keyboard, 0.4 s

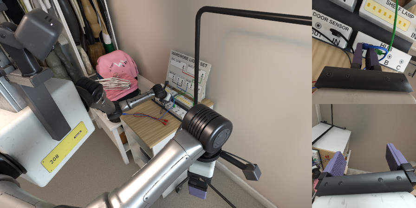R 68 441 245, 0 100 0, -40 0 -92, 94. L -6 835 1073, 35 82 46, 79 1 -61, 12. Base. Camera 937, -7 63 78, 99 12 0

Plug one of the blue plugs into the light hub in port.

L> f24 x12
